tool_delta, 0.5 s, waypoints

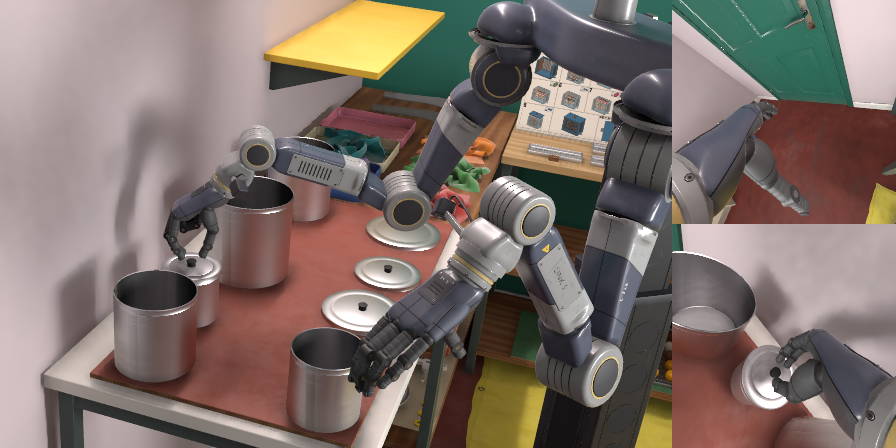R -199 764 1471, 2 100 0, -100 2 -6, 23, tips 15 28 123, 24 66 125, 5 66 125, -10 42 57, -22 41 52. L 147 609 906, 0 100 0, 86 0 50, 96, tips 15 29 113, 21 -123 113, 4 -123 114, -13 -124 111, -29 -119 91. Base. Camera 910, 4 42 91, 100 -9 0

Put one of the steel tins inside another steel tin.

R500500482498500500507t500497501i499503500m501503500r500499507l501499506 L500500500t499500500i500500500m500500500r500500500l500499499 B500500500
